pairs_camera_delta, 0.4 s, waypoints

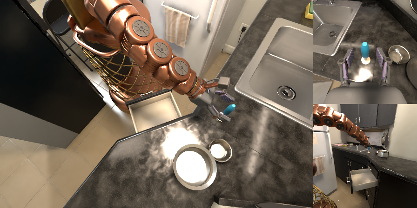R 235 17 493, 84 47 29, -36 86 -35, 63. Camera 1466, -6 -40 -91

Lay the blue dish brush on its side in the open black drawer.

position x=+0 y=+0 z=+0 rotation rx=-0.1 ry=+0.0 rz=+0.0 grip=-50
